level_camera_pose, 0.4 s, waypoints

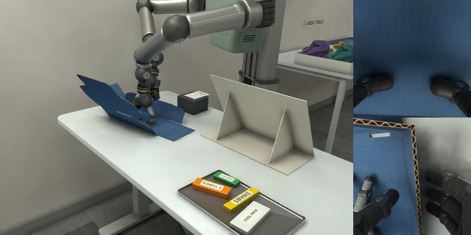R -143 570 1550, -20 95 -23, 63 31 72, 33, tips 0 -26 145, 23 25 146, 0 25 146, -23 25 147. L -143 608 1401, -1 100 1, 73 1 -68, 41, tips 0 30 128, 23 -102 130, 0 -29 130, -23 -101 130. Base. Camera 1361, 1 38 92, 100 -2 0
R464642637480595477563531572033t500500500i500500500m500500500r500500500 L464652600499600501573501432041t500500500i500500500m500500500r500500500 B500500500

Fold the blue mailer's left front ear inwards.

R464643638480595477563531572018t500508500i500494500m500492500r500492500 L465655600500600500573500431058t500503503i500498498m500486507r500498498
